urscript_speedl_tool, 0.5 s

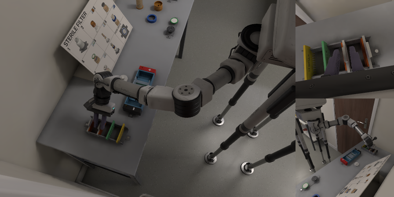R -255 918 329, -20 77 -61, -95 0 32, 23. Base. Camera 1778, -4 89 45, 100 4 0

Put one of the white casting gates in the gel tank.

speedl(in_tool([0.009, 0.000, -0.010, 0.00, 0.00, 0.00]), a=5)
rq_move(254)
set_base([0.000, 0.000, 0.000])
